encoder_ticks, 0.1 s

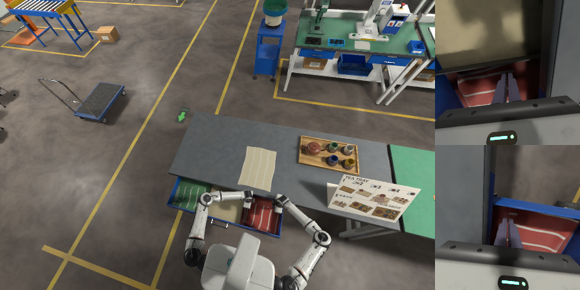R joints 82 36 -104 84 -95 64 -40, 526 -185 707, 8 8 -99, -100 1 -8, 5. L joints 87 10 -113 76 -87 59 -25, 500 0 707, 5 -12 -99, 100 -1 5, 6. Torso joints 283. Base. Camera 88 20 2284, 48 20 -85, 26 -96 -8
2979,2460,864,3007,964,2778,1593,5,3035,2157,762,2907,1062,2719,1764,6,283,0,0,2048

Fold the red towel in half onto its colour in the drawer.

2976,2458,863,3002,962,2775,1592,8,3032,2156,761,2904,1060,2717,1763,7,283,0,0,2048
